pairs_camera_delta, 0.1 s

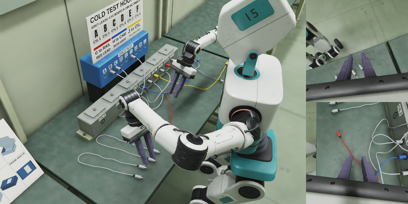R 106 -45 1493, -34 86 38, -68 -51 54, 29. L -16 217 1095, 24 87 43, -72 46 -52, 27. Base. Camera 1103, 1 -73 -68

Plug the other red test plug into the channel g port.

R: position x=-4 y=+29 z=-17 rotation rx=+0.1 ry=-7.0 rz=-6.5 grip=+4 | L: position x=+0 y=+0 z=+0 | base forward=+0 left=+0 turn_left=+0.0
